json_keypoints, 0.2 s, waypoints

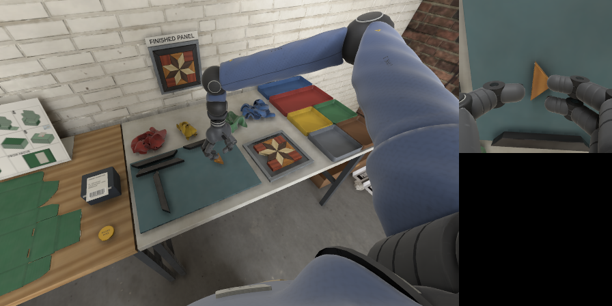R 711 -173 860, -1 0 -100, -15 99 0, 26, tips 0 -25 158, 15 23 160, -15 23 160. Camera 133 -30 1529, 63 -21 -75, -31 -95 0
{"arm": {"points": [711.4, -172.7, 980.0, 714.1, -195.8, 860.1, 707.2, -150.8, 860.0], "thumb": [0.0, -24.6, 158.2], "index": [15.2, 23.5, 159.6], "middle": [-15.2, 23.3, 159.5]}}

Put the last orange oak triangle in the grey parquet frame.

{"arm": {"points": [712.7, -163.9, 967.7, 715.6, -186.6, 847.6, 710.6, -140.9, 847.7], "thumb": [0.0, -24.8, 158.2], "index": [15.2, 23.9, 159.8], "middle": [-15.2, 23.8, 159.7]}}
